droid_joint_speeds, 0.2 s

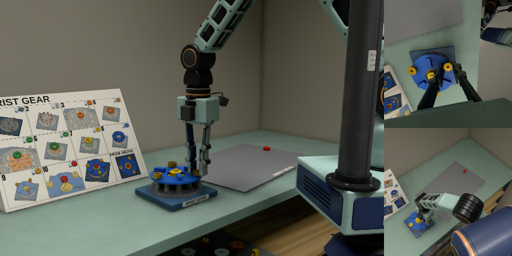R joints -71 27 -20 114 14 41 89, 284 356 89, 0 0 -100, -73 -68 0, 25. Torso joints 381. Base. Camera -691 492 386, 97 -12 -19, -12 -99 0

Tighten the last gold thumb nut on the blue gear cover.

[-0.27, 0.04, -0.33, 0.02, 0.26, 0.02, 1.28, 0.88, 0.000, 0.000, 0.000, 0.00]
